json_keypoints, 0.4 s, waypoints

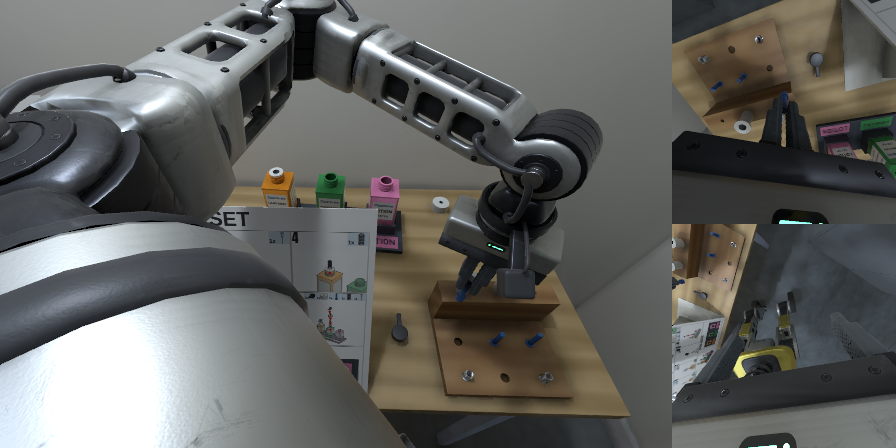R 277 -170 404, 0 0 -100, 0 -100 0, 110. L 365 116 171, 0 0 -100, -35 94 0, 7. Base. Head 52 49. Camera 89 61 535, 41 52 -75, 78 -62 0
{"right": {"points": [276.2, -169.7, 524.1, 276.7, -104.9, 404.0, 276.4, -234.9, 404.2]}, "left": {"points": [364.1, 116.5, 290.8, 359.9, 128.8, 170.7, 369.2, 103.6, 170.8]}, "base": [0.0, 0.0, 0.000], "head": [0.900, 0.850]}

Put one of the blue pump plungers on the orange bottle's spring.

{"right": {"points": [276.1, -169.4, 523.9, 276.6, -104.6, 403.7, 276.3, -234.6, 404.1]}, "left": {"points": [347.4, 219.8, 341.2, 343.9, 229.2, 221.2, 350.8, 210.4, 221.2]}, "base": [-0.2, 0.0, 0.000], "head": [0.898, 0.849]}
